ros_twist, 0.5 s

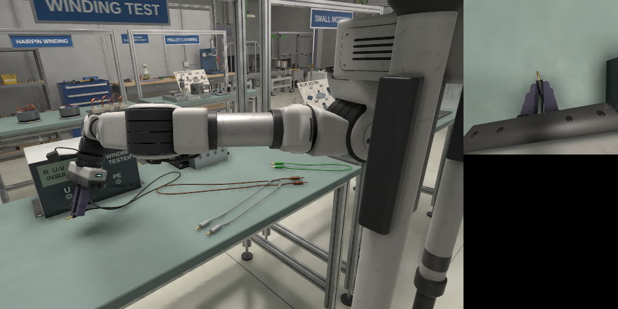R 764 414 69, -11 41 -90, 97 26 0, 12. Base. Camera -5 483 442, 75 -57 -34, -62 -78 -5

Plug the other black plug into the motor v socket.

twist: {linear: {x: 0.039, y: -0.210, z: 0.027}, angular: {x: 0.00, y: -0.01, z: -0.73}}
gripper: {position: 0.000}
cmd_vel: {linear: {x: 0.000, y: 0.000}, angular: {z: 0.000}}
